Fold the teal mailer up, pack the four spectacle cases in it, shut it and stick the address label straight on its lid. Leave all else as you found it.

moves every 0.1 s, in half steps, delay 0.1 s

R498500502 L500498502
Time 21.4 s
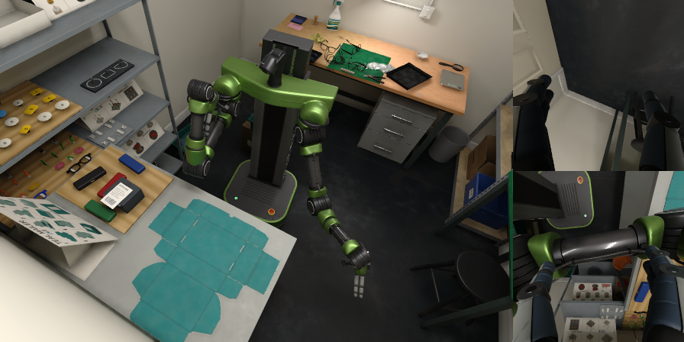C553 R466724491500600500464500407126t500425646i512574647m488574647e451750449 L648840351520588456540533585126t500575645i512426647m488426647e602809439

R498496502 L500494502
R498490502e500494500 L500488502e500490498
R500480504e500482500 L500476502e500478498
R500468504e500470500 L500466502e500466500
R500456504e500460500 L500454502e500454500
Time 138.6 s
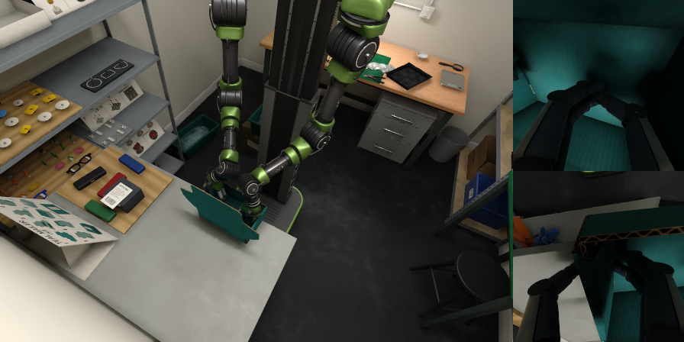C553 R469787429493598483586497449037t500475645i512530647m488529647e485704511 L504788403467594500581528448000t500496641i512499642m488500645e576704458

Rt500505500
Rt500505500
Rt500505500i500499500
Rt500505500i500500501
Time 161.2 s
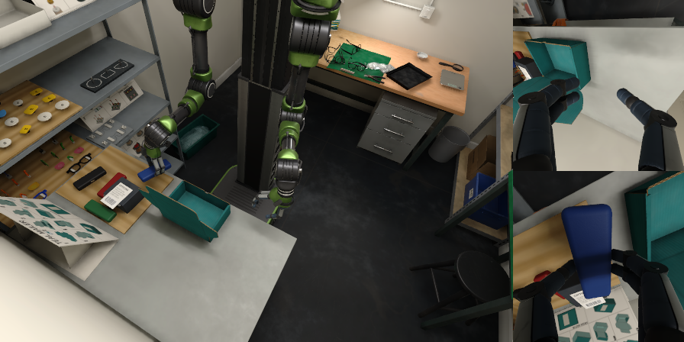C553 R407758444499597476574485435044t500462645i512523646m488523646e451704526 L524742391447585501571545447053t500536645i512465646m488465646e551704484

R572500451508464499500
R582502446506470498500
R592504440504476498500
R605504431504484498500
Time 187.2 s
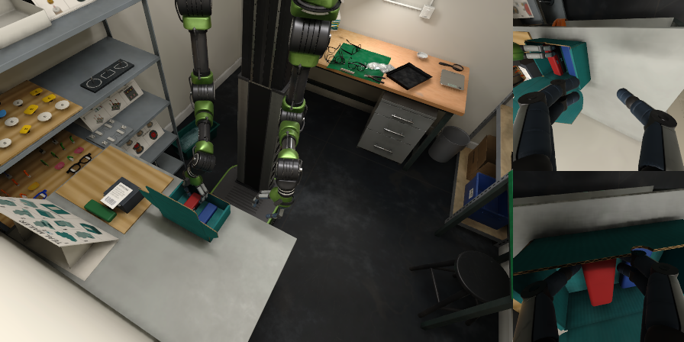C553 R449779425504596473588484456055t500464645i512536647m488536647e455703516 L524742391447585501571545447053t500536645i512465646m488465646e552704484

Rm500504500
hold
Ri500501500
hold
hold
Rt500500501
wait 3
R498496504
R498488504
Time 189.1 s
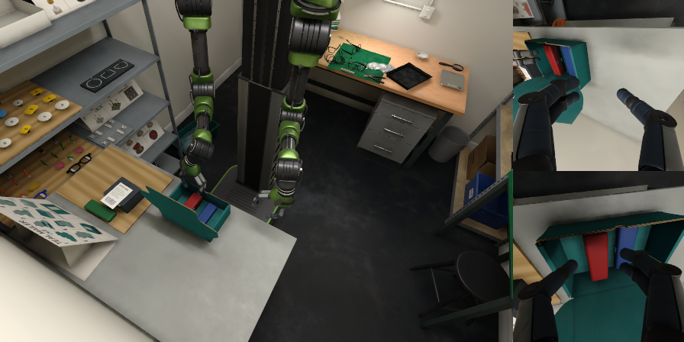C553 R446761427503596471587483453061t500460645i512538646m488538647e454704523 L524742391447585501571545447053t500536645i512465646m488465646e552704484

R373486541470560496500
R359482544462574495500
R351474540454584497500
R347470533448592496500
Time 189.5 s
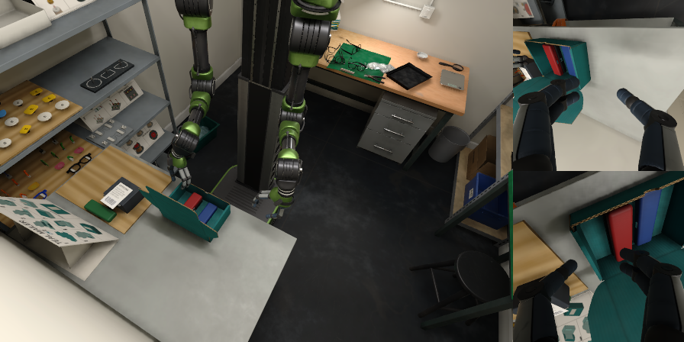C553 R424759434491589454563469429061t500460645i512538646m488539647e453704532 L523742391447585501571545447053t500536645i512465646m488465646e552704484

R348466527444598496500
R348466523442604494500
R352466518442606494500
R357466512440606492500
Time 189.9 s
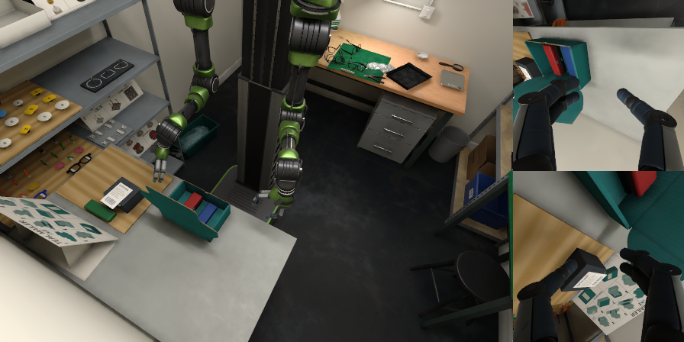C553 R402754437468575442525448419061t500460645i512538646m488539647e455704536 L524742391447585501571545447053t500536645i512465646m488465646e552704484

R365468511440606492500
R371468511441608490500
R379472516443608486500
R384474518443608484500
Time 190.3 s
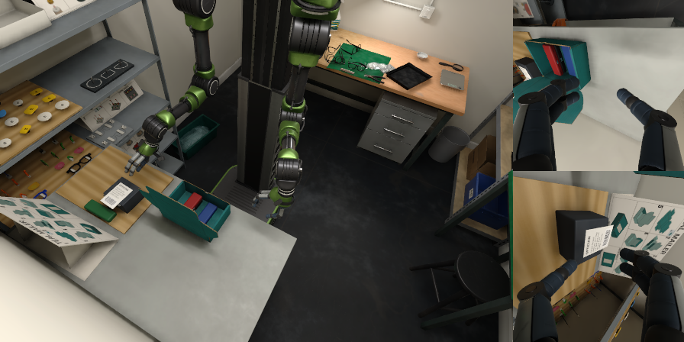C553 R378748439435558450474422443061t500460645i512538646m488539647e453704531 L523742391447585501571545447053t500536645i512465646m488465646e552704484

R392480522443608482500
R400484525441606478500
R408490526442606476500
R416492524442606474500
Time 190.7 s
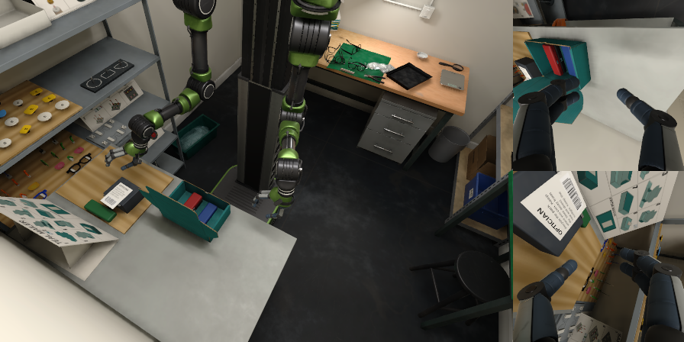C553 R362745442420553472448415486061t500460645i512538646m488539647e448704524 L523742391447585501571545447053t500536645i512465646m488465646e552704484

R426498519444604470500
R435502513442602466500
R442506504443600462500
R448510494441600460500
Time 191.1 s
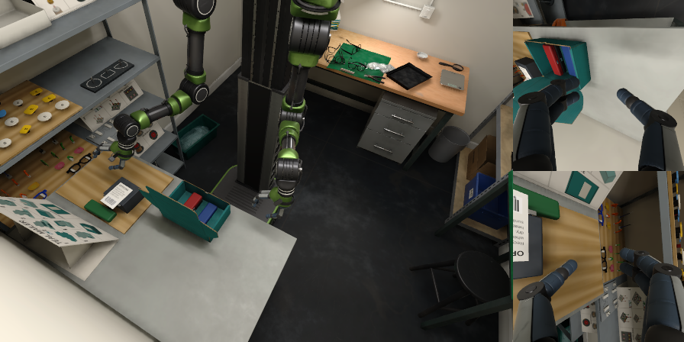C553 R351745446421562500444429543061t500460645i512538646m488539647e441702517 L523742391447585501571545447053t500536645i512465646m488465646e552704484

R453512483441598456500
R458514473441598452500
R463512459442594448500
R466508447442592446500
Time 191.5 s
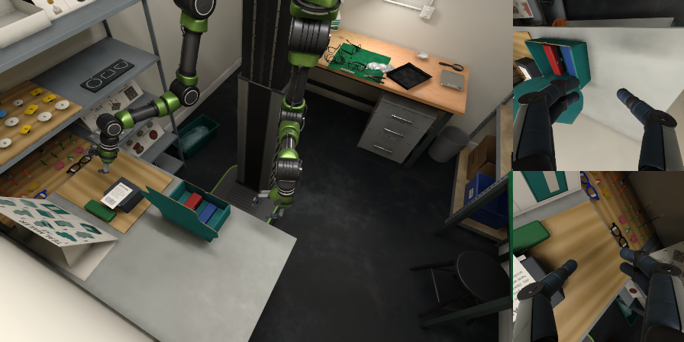C553 R343748443443581514467461586061t500460645i512538646m488539647e430699509 L523742391447585501571545447053t500536645i512465646m488465646e552704484

R467502433442590442500
R467492422442588440500
R468480412444582438500
R470470408446574440500
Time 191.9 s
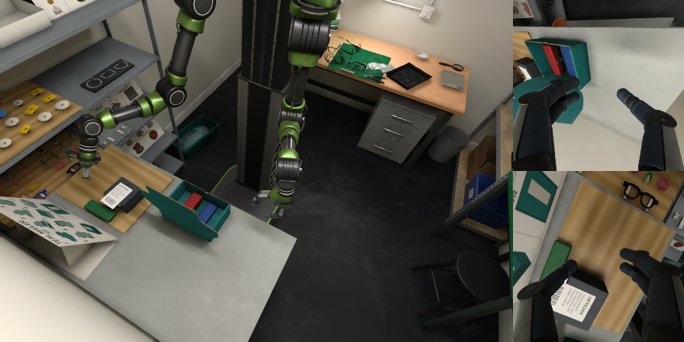C553 R338749433477597506507495600061t500460645i512538646m488539647e418692501 L523742391447585501571545447053t500536645i512465646m488465646e552704484

R476466416455560449500
R483468433465546459500
R491476455478528474500
hold
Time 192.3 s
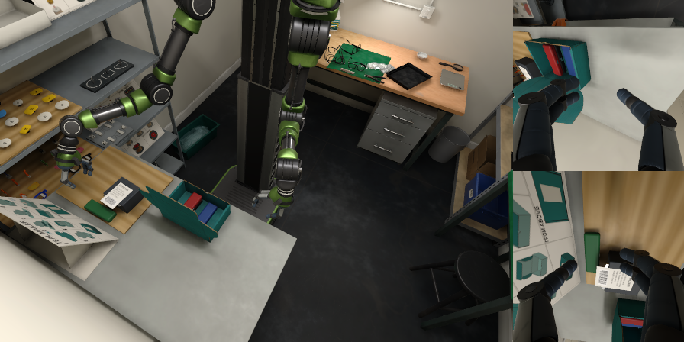C553 R335745418504599485542512590061t500460645i512538646m488539647e408685496 L523742391447585501572545447053t500536645i512465646m488465646e552704484

hold
R502494500498502500500
R502496502
R502498502
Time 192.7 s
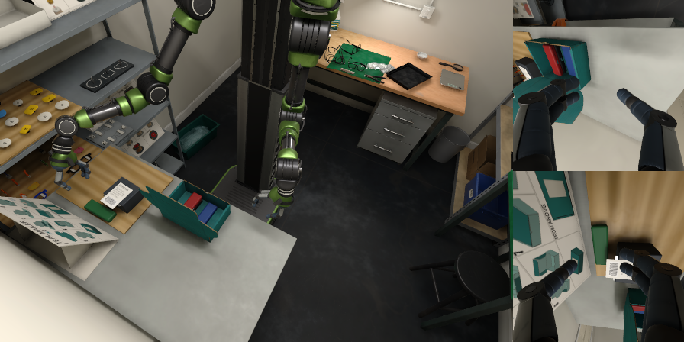C553 R334744417506598482544513589061t500460645i512538646m488539647e408685496 L523742391447585501572545447053t500536645i512465646m488465646e552704484

hold
R502508500e498508498 L502508500e500510496
R502522500e498522498 L502524500e500526496
R502542502e498540498 L502544502e500542496
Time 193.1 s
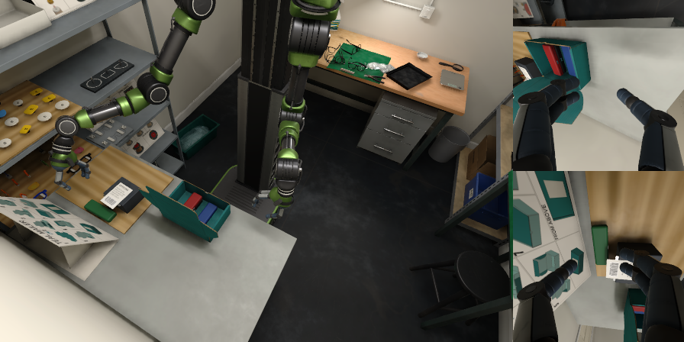C553 R335746417505598482544514589061t500460645i512538646m488539647e408686496 L523744391447585501572545447053t500536645i512465646m488465646e552705484

R502558502e498550498 L502560502e500552498
R502564502e498554498 L502566502e500556500
R502564502e498554498 L500566502e500558498
R500558500e498556498 L502560502e500558498
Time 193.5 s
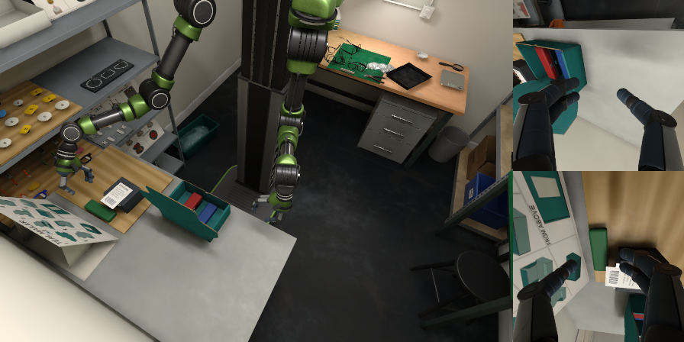C553 R335756417505598482544513589061t500460645i512538646m488539647e408694496 L523754391447585501571545447053t500536645i512465646m488465646e552713485

R502554502e498558498 L502556502e500560496
R502544502e500558498 L502544500e498560494
R502528502e500542500 L502528500e498542494
hold
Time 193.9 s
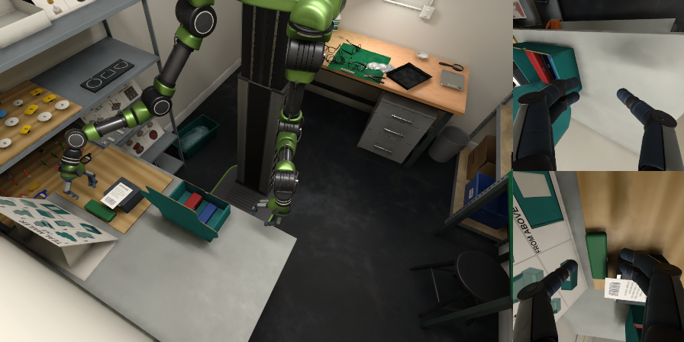C553 R334763417505598482544514589061t500460645i512538646m488539647e408703496 L523761391447585501572545447053t500536645i512465646m488465646e552722484

hold
hold
hold
R503540488500502500500
R506578478
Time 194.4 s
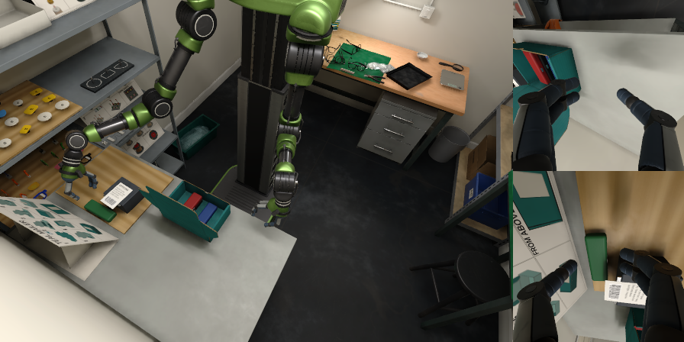C553 R334763417505598482544514589061t500460645i512538646m488539647e408704495 L523761391447585501571545447053t500536645i512465646m488465646e552723484

R508600474500504500500
R508594478
R509578485
R511562489
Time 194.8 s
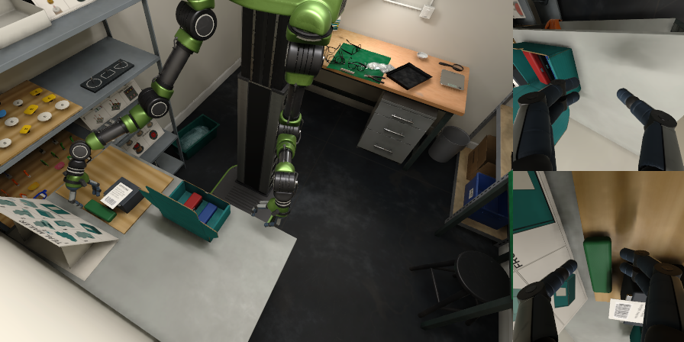C553 R335778413505598482546513588061t500460645i512538646m488539647e404699491 L523761391447585501572545447053t500536645i512465646m488465646e552723484

R508542495
hold
hold
hold
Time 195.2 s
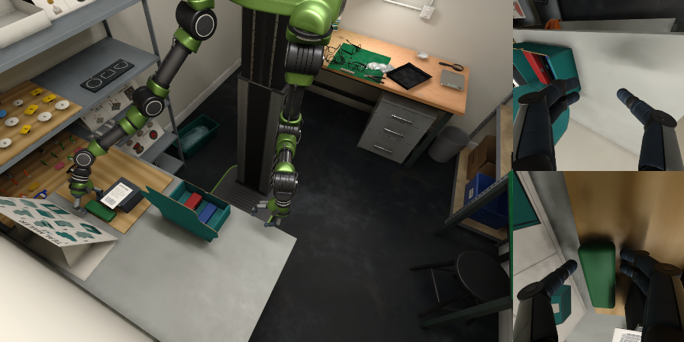C553 R336784412505598482546513588062t500460645i512539646m488539647e402696488 L523761391447585501571545447053t500536645i512465646m488465646e552723484

hold
Rt500504500i500496500m500496500
Rt500505500i500495500m500495500
Rt500505500m500495500
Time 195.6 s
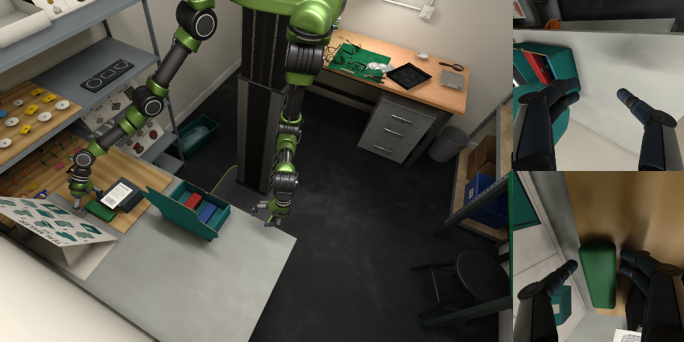C553 R336784412505598483546513588055t500464645i512537646m488535647e401695488 L523761391447585501571545447053t500536645i512465646m488465646e552723484

Rt500505500i500495501m500495500
Rt500505500i500495501m500495500
Rt500505500m500495500
R504498504t500499500i500495500m500499500
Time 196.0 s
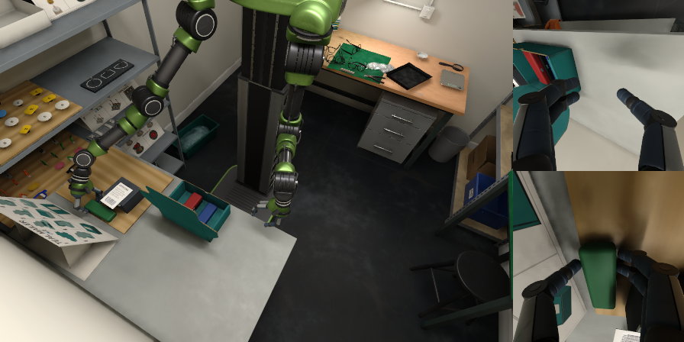C553 R336784412505598483546513588049t500467645i512534647m488532647e401695488 L523761391447585501571545447053t500536645i512465646m488465646e552723484

R498480506t500499500i500495500
R487462509i500499500
R467452520t500512498i500494499m500492499
R446454532t500522494i500487497m500484496
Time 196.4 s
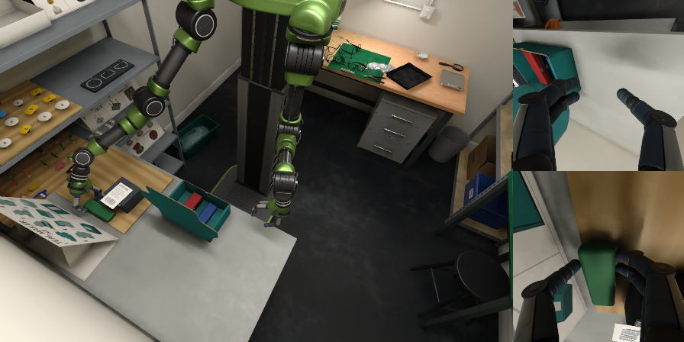C553 R334780413505598482546514588047t500467645i512532647m488531647e402697490 L523761391447585501572545447053t500536645i512465646m488465646e552723484

R427462545t500529490i500480494m500478494
R416466552t500526491i500479494
R422458561t500526491i500478494m500477493
R435448564
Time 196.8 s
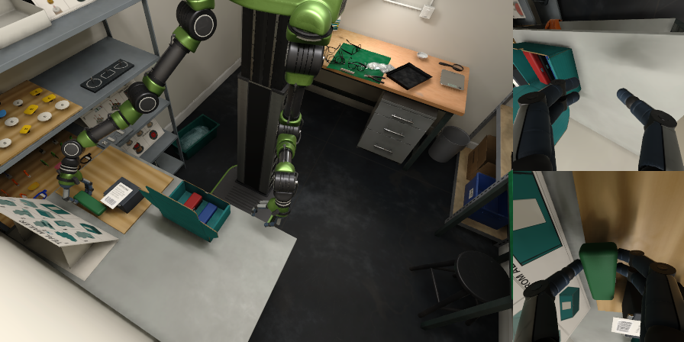C553 R322775420505598482546514588044t500470644i512532646m488531647e394692491 L523761391447585501572545447053t500536645i512465646m488465646e552723484

R460452549
hold
hold
hold
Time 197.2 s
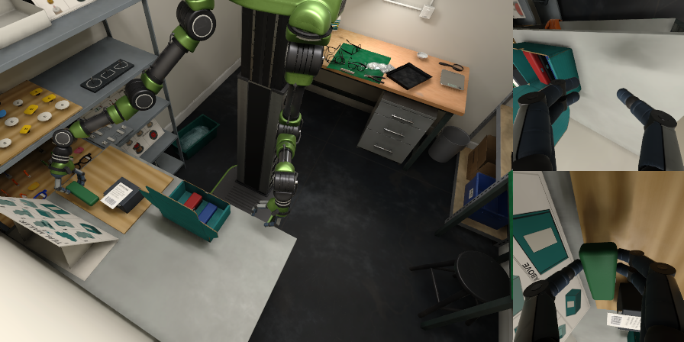C553 R317770426505598482546514588044t500470644i512532646m488531647e393693495 L523761391447585501572545447053t500536645i512465646m488465646e552723484

R502496502
hold
hold
L502498502
R504488502e500490498 L502490502e500490498
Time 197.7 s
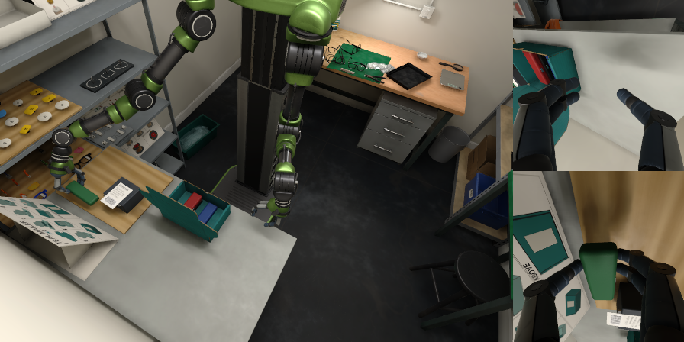C553 R317769427505598482546514588044t500470644i512532646m488531647e393693495 L523761391447585501572545447053t500536645i512465646m488465646e552723484

R504472502e498474498 L502474502e500474498
R502452500e500458498 L502456500e500458496
R502436502e502450500 L502438500e498450494
R504432502e502448500 L502436502e498446494
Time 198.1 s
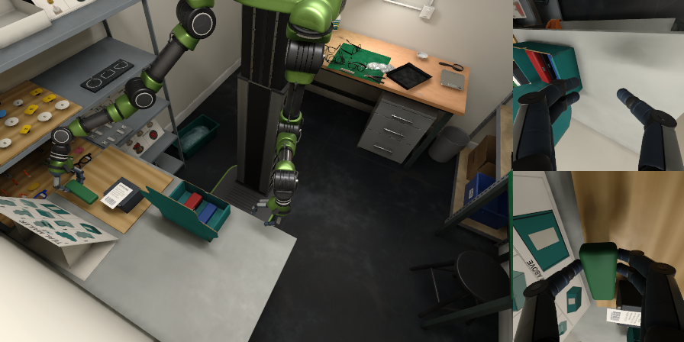C553 R316765427505598482546514588044t500470644i512532646m488531647e394688495 L523757391447585501572545447053t500536645i512465646m488465646e552719484

R504434502e502446500 L502438502e500444496
R504438502e500442498 L502442502e500444496
R504442500e498440498 L502444500e500444496
R502448500e496438496 L502450500e500444498
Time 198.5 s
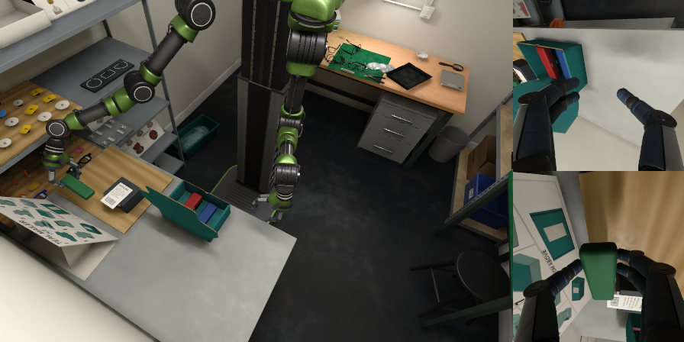C553 R317755427505598482546514588044t500470644i512532646m488531647e394680495 L523747391447585501572545447053t500536645i512465646m488465646e552710484

R502464500e492442495 L504466500e500452500
Re494460496 Le500468500
R504490502
L502496502
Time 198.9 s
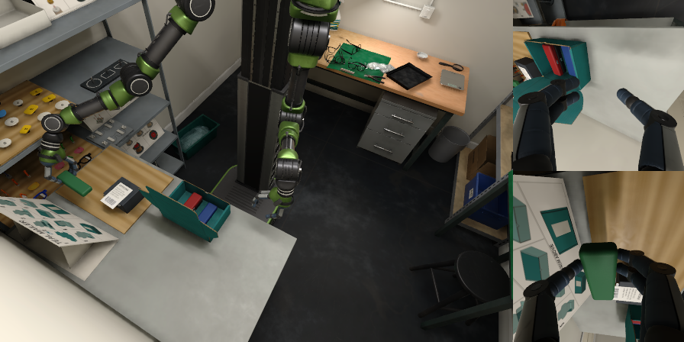C553 R317750427505598482546514588044t500470644i512532646m488531647e394674495 L523742391447585501571545447053t500536645i512465646m488465646e552704484

hold
hold
hold
R520494507500490500500
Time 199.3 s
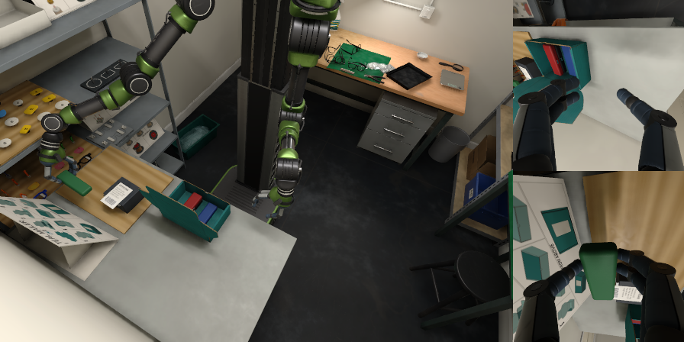C553 R317750427505598482546514588044t500470644i512532646m488531647e394674495 L523742391447585501572545447053t500536645i512465646m488465646e552704484

R541492517502478502500
R572490531506458504500
R597486545507440509500
R620484561511424515500
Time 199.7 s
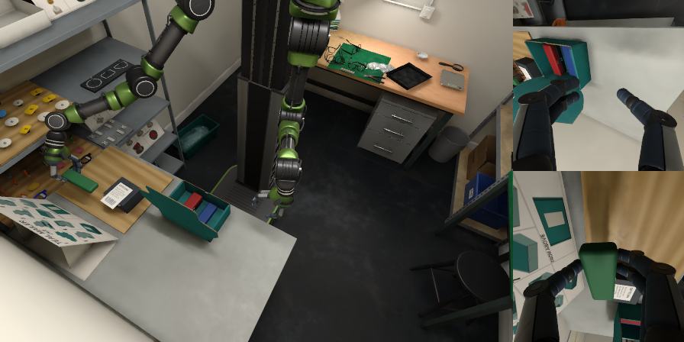C553 R327749431505599486525512596044t500470644i512532646m488531647e401682499 L523742391447585501572545447053t500536645i512465646m488465646e552704484

R631484571512412523500
R637490578510404531500
R637498578508400535500
R633510572505398538500
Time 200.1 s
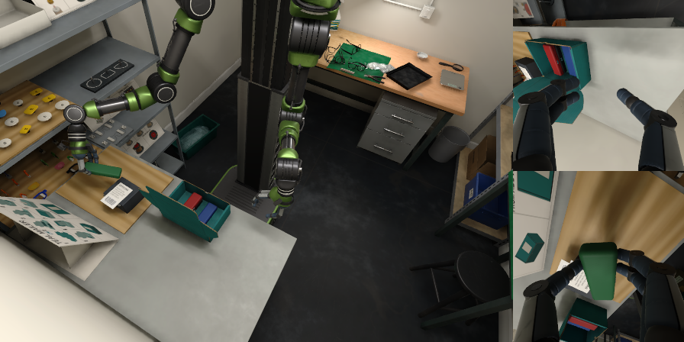C553 R345748441496600492480507598044t500470644i512532646m488531647e418694509 L523742391447585501572545447053t500536645i512465646m488465646e552704484

R626522561505398542500t500525492i500477494m500476493
R617534548509398547500
R606542536513400549500
R596542525519402549500
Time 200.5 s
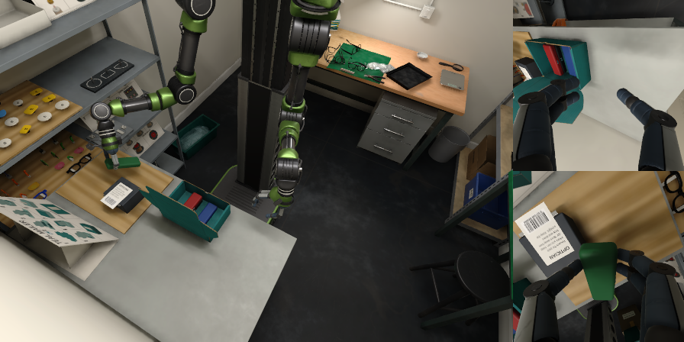C553 R363752449476596489432492573044t500470644i512532646m488531647e435702518 L523742391447585501572545447053t500536645i512465646m488465646e552704484

R587540520523404550500
R581534518525404548500
R579528518527404546500
R577524515527404544500
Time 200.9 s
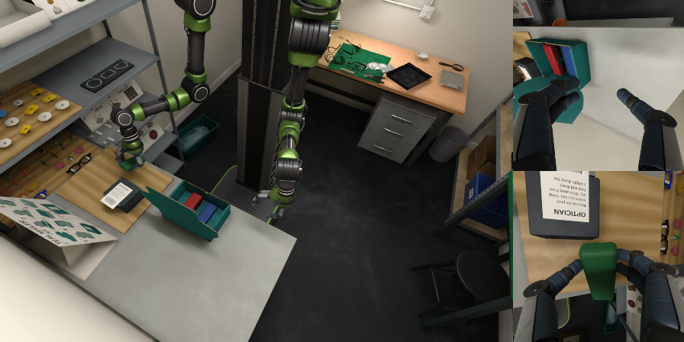C553 R376758452458589483411463528044t500470644i512532646m488531647e447704525 L523742391447585501572545447053t500536645i512465646m488465646e552704484

R575518515529402542500
R573516515531402540500
R573512515533402538500
R571510515534402534500
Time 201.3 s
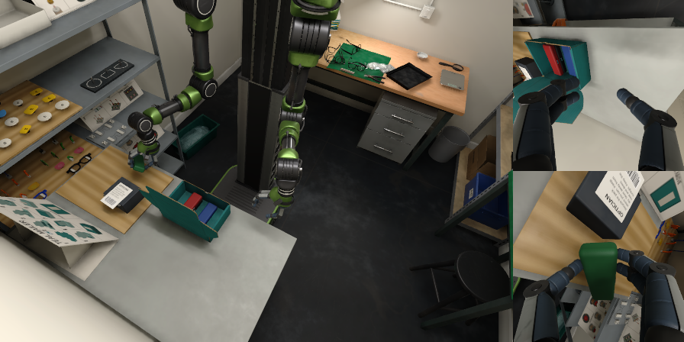C553 R388761453450581471425442468044t500470644i512532646m488531647e454704532 L523742391447585501571545447053t500536645i512465646m488465646e552704484

R571506517536402533500
R569504519538402531500
R567504519540402531500
R565502519540402529500
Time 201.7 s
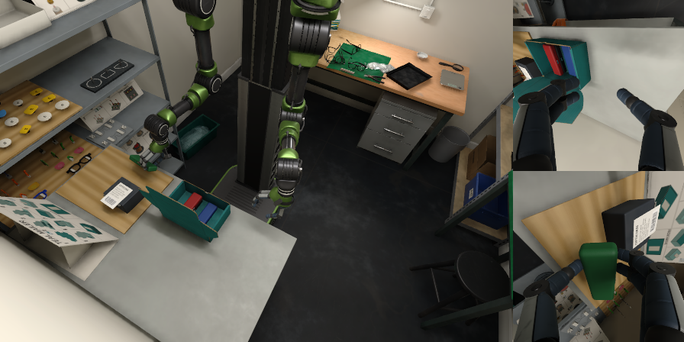C553 R398762455454580462459443429044t500470644i512532646m488531647e458704540 L523742391447585501571545447053t500536645i512465646m488465646e552704484

R563500516542402527500
R561498512544400525500
R560496506544400523500
R556494500547402521500
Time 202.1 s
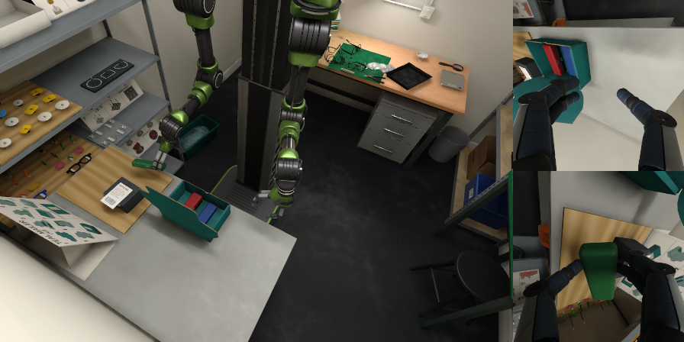C553 R408762457464584459511460409044t500470644i512532646m488531647e458703545 L523742391447585501571545447053t500536645i512465646m488465646e551704484

R555492492547402519500
R553488486549404519500
R552486476551404520500
R553480456551406520500
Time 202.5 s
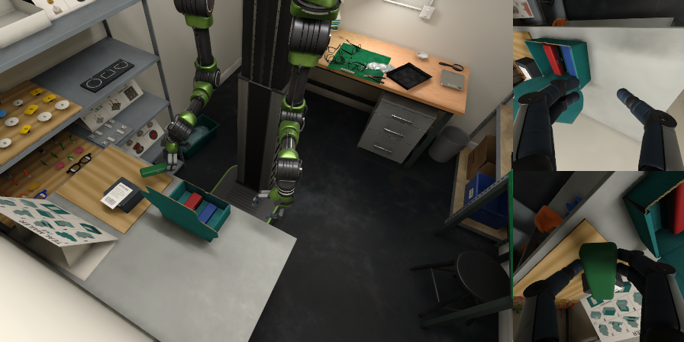C553 R417761455475591466560487421044t500470644i512532646m488531647e456703545 L523742391447585501571545447053t500536645i512465646m488465646e551704484

R559476434549412517500
R580480421535434513500
R606490419
R626498423506484502500
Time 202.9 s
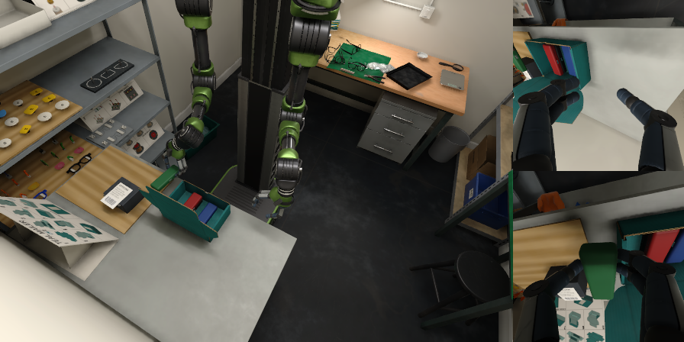C553 R428758444479595478586507450044t500470644i512532646m488531647e453704534 L523742391447585501572545447053t500536645i512465646m488465646e552704484

R636504423498494500500
R636506421492498497500
R634508419488500495500
R626508419484500493500
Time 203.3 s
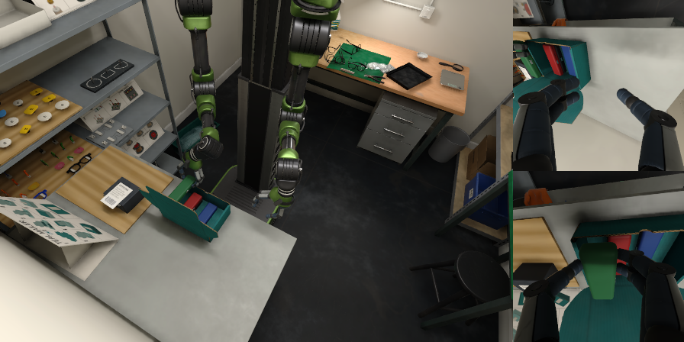C553 R448759431480595475588506452044t500470644i512532646m488531647e456704520 L524742391447585501572545447053t500536645i512465646m488465646e552704484

R614508422482500493500
R593508432482500493500
R570506447484500493500
R542502469
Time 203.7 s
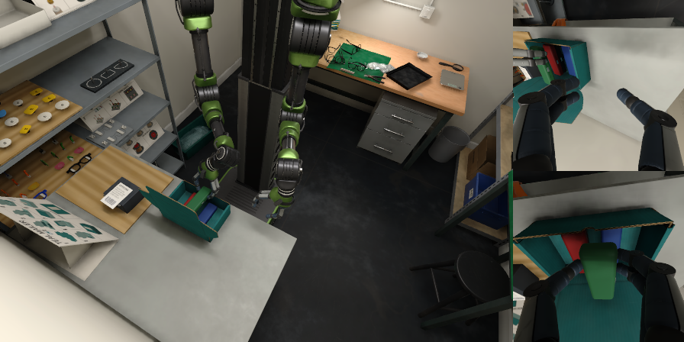C553 R464761419482593467588499452044t500470644i512532646m488531647e461702510 L524742391447585501571545447053t500536645i512465646m488465646e552704484

R521500485
hold
hold
hold
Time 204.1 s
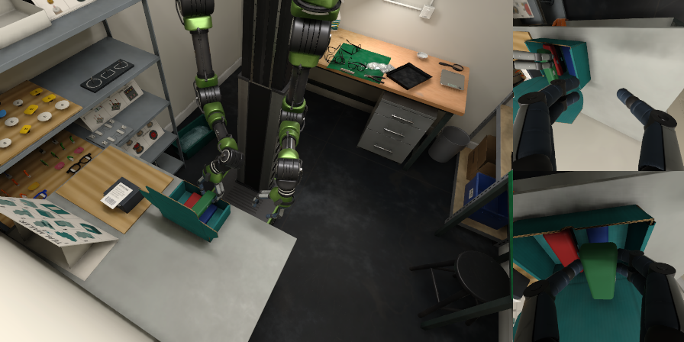C553 R467761416484592465588497452044t500470644i512532646m488531647e462701508 L524742391447585501571545447053t500536645i512465646m488465646e552704484

R498518498512500501500
R497536492524500504500
R497552490532502504500
R497558490530502504500t500524493i500477493m500476492
R498558496
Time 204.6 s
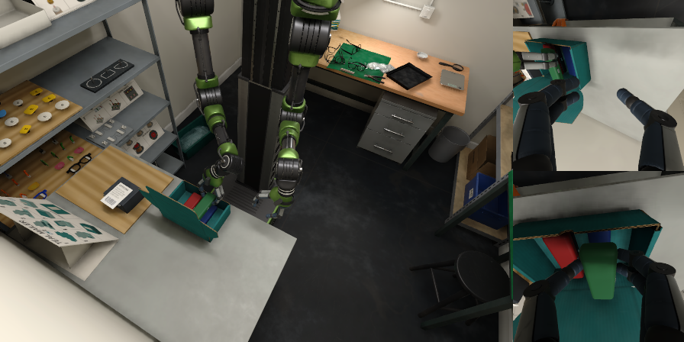C553 R467767415482595476587504452044t500470644i512532646m488531647e464698499 L524742391447585501571545447053t500536645i512465646m488465646e552704484

R498556500512500501500
R500548504504500500500
R500536504
R500522504
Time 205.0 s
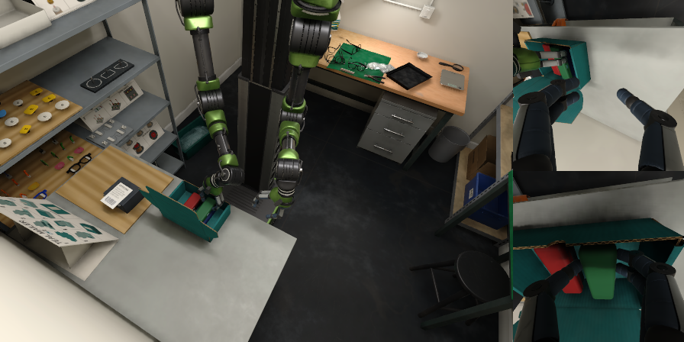C553 R466776415481597483587508452044t500470645i512531646m488530646e466696493 L524742391447585501571545447053t500536645i512465646m488465646e552704484

R500512502t500519495i500484496m500483495
Rt500507499i500494499m500494499
Rt500499500i500501500m500501500
Rt500498500i500502500m500502500
